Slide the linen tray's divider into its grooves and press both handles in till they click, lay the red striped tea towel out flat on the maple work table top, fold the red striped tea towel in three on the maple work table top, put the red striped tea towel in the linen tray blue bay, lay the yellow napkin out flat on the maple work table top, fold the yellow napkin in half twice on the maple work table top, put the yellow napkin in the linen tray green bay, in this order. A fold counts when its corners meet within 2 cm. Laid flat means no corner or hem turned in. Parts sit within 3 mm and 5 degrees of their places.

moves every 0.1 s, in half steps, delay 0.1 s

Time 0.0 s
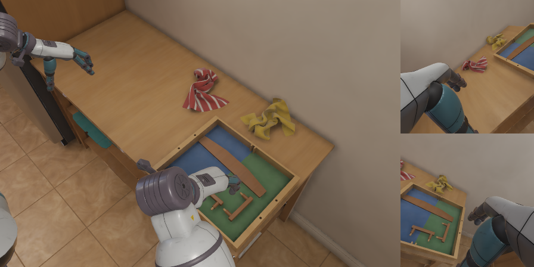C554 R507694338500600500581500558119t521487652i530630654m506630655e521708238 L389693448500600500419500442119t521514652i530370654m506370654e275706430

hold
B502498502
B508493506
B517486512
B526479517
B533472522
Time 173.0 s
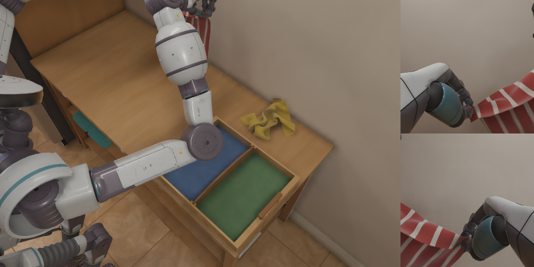C554 R503672512530590532562456565000t523552651i531569654m506566653e502709395 L460671552530590532438544435000t521448651i529430654m507438651e315665526

hold
hold
hold
hold
hold
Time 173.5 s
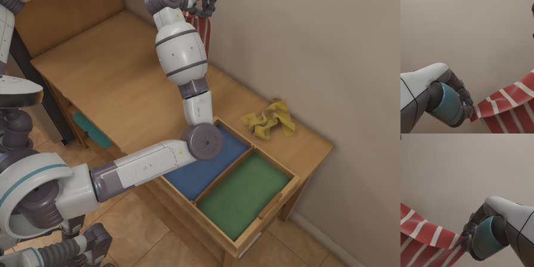C554 R503672512530590532562456565000t523552651i531569654m506566653e502709395 L460671552530590532438544435000t521448651i529430654m507438651e315665526

hold
hold
hold
hold
hold
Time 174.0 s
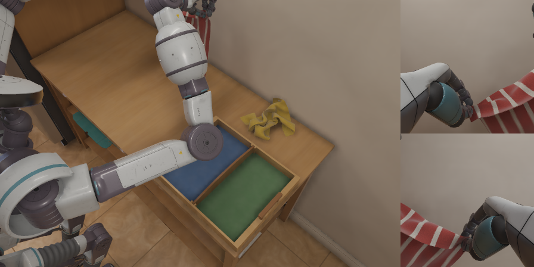C554 R503672512530590532562456565000t523552651i531569654m506566653e502709395 L460671552530590532438544435000t521448651i529430654m507438651e315665526

hold
hold
hold
hold
hold
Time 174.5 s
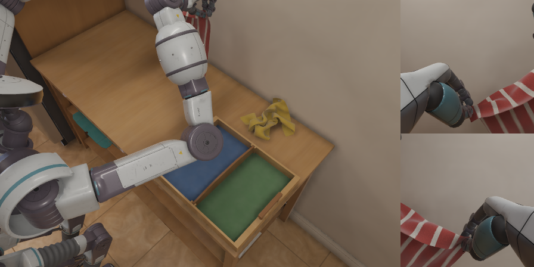C554 R503672512530590532562456565000t523552651i531569654m506566653e502709395 L460671552530590532438544435000t521448651i529430654m507438651e315665526

hold
hold
hold
hold
hold
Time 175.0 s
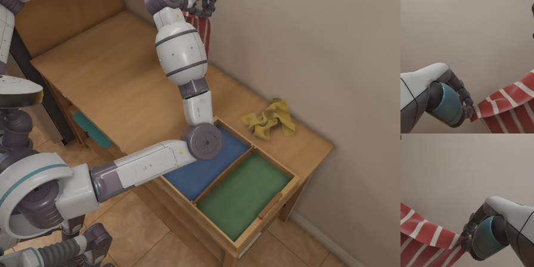C554 R503672512530590532562456565000t523552651i531569654m506566653e502709395 L460671552530590532438544435000t521448651i529430654m507438651e315665526

hold
R506500504502500499500 L505498507502500499500
R513498512505500496500 L512498514503500497500
R524498523508500493500 L523498525508500493500
R532496532511500489500e501502497 L530500533511500489500e514506503
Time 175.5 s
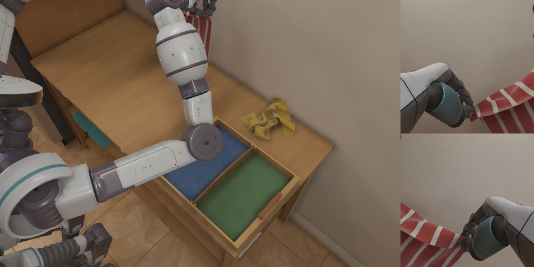C554 R505672513532589533561454564000t523552651i531569654m506566653e502710395 L462671554532589533438546436000t521448651i529430654m507438651e317666526

R537496539513500488500 L537500539513500488500
R540494540514500488500 L541496542514500488500
R539496543514500488500 L542498541514500488500
R541496542514500488500 L541500542514500486500e526516505
R538496541514500488500 L538500541512500487500
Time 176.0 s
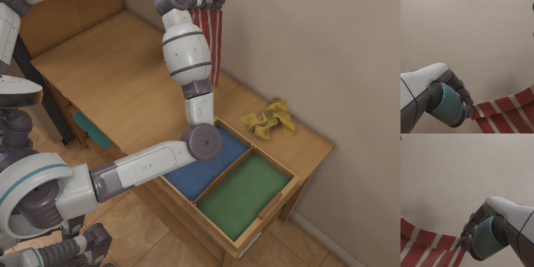C554 R513670522539582541557443559000t523552651i531569654m506566653e501711396 L471670563539582541443557441000t521448651i529430654m507438651e321668527

R534496536513500488500 L535498538513500488500
R526498526510500492500 L526498528512500491500
R517498515506500493500 L516498519508500493500
R507498506505500496500 L508498510
R500498500
